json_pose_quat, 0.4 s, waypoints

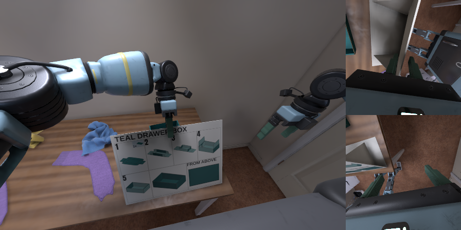R 373 -433 240, -1 15 -99, 3 -99 -15, 110. L 441 -48 250, -50 0 -87, -87 -2 50, 29. Base. Camera 171 -14 588, 72 -12 -68, -17 -99 0
{"right": {"position": [0.373, -0.433, 0.240], "rotation": [0.076, -0.997, -0.013, 0.002], "gripper": 0.110}, "left": {"position": [0.441, -0.048, 0.250], "rotation": [0.180, 0.689, -0.677, -0.183], "gripper": 0.029}, "base": [0.000, 0.000, 0.000]}

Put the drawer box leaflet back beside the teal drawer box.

{"left": {"position": [0.460, -0.046, 0.291], "rotation": [0.182, 0.689, -0.677, -0.185], "gripper": 0.053}}
